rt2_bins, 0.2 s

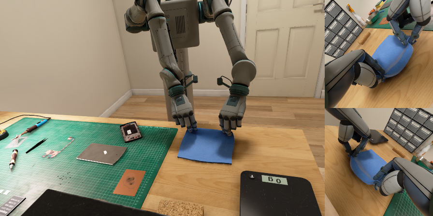R 617 -3 39, 4 21 -98, 100 0 4, 0, tips 17 43 121, 25 57 121, 4 55 122, -8 30 71, -16 31 62. L 671 115 39, 0 1 -100, -77 64 0, 0, tips 14 -40 123, 25 -50 120, 6 -52 123, -8 -28 64, -17 -31 57. Camera 1307 -82 479, -90 -3 -44, 3 99 -13

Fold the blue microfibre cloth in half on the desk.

0 128 128 128 128 128 128 255 128 128 128 128 128 128 128 128 128 128 127 126 128 128 126 128 128 128 128 128 128 253 128 128 128 128 128 128 128 128 128 128 128 128 128 128 128
